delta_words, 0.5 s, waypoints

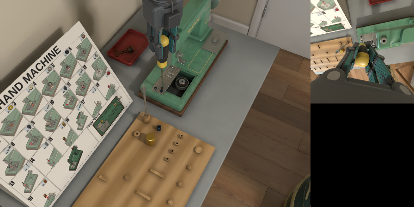R 14 598 599, 0 100 -2, 85 1 53, 27. Base. Camera 840, -1 82 57, 100 1 0

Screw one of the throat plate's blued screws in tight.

R up 4 near 4 ccw 59 close 27 B500500500
